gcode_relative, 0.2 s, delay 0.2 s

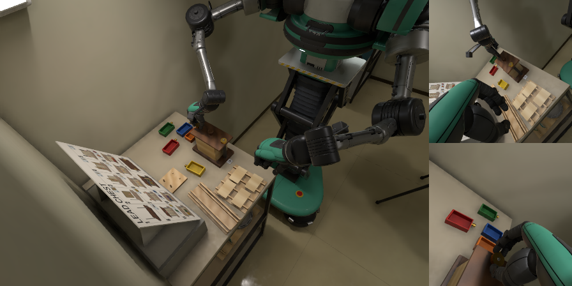R 439 -278 939, 2 0 -100, -2 -100 0, 18, tips 15 30 124, 24 62 125, 7 63 125, -10 41 57, -22 41 51. L 527 136 1109, 9 -1 -100, 21 98 0, 13, tips 15 -33 124, 24 -61 125, 7 -61 125, -10 -40 66, -21 -39 60. Base. Camera 862 297 1672, -41 -48 -78, -67 74 -9

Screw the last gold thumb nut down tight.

T1 G91 G1 X-0.1 Y-0.3 Z0.0 A-0.1 B-0.1 C-15.1 S2.6
